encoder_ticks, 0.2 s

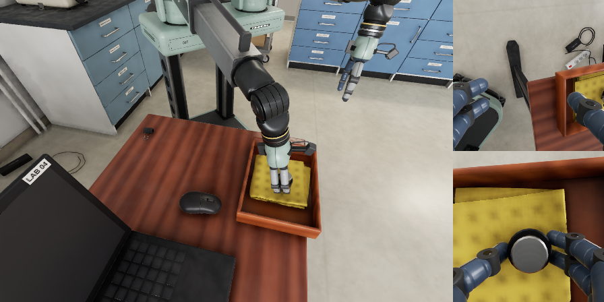R joints 8 82 249 15 -71 34, 759 -215 53, 22 21 -95, 69 -72 0, 37, tips 0 -27 145, 12 27 147, -12 27 146. L joints -4 94 163 11 -85 129, 666 80 182, 14 -20 -97, 56 -79 24, 84, tips 0 51 145, 12 -50 147, -12 -50 147. Torso joints 624. Camera 967 -532 532, -58 37 -73, 52 85 1
2143,2977,249,2216,1239,2439,37,0,-27,145,12,27,147,-12,27,146,2002,3112,163,2172,1087,3516,84,0,51,145,12,-50,147,-12,-50,147,624

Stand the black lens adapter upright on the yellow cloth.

2143,2977,249,2216,1239,2439,43,0,-31,145,12,31,147,-12,31,146,2002,3112,163,2172,1087,3516,84,0,51,145,12,-51,147,-12,-51,147,624
